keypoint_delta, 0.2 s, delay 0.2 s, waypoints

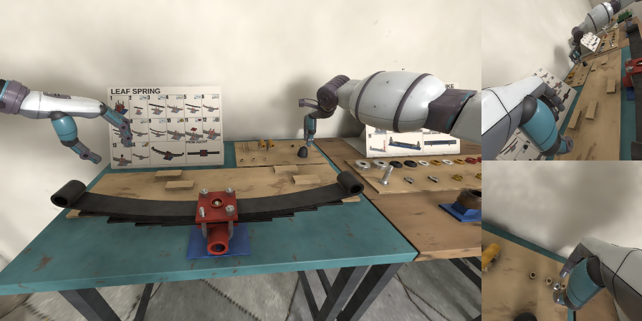R 296 343 749, 0 100 0, 11 0 99, 14, tips 21 34 153, 23 83 155, 9 54 93. L -335 218 425, 19 97 18, -69 26 -68, 57, tips 21 -19 153, 30 -97 155, 6 -96 155. Base. Head -4 31. Camera 388, 0 52 86, 100 0 0

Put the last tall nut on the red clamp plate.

R500512500499501495500501504t500500500i499500500m500500500 L500500500504498502497501496t500500500i500499500m500500500 B500500500
